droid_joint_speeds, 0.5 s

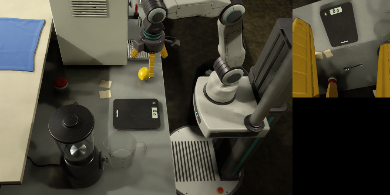R joints -12 10 81 89 12, 411 76 370, 0 0 -100, -1 100 0, 101. Torso joints 542. Camera 515 879 1223, -8 -60 -80, -100 5 6

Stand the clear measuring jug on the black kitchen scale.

[-0.30, 0.18, -0.08, -0.09, 0.16, 0.00, 0.000]
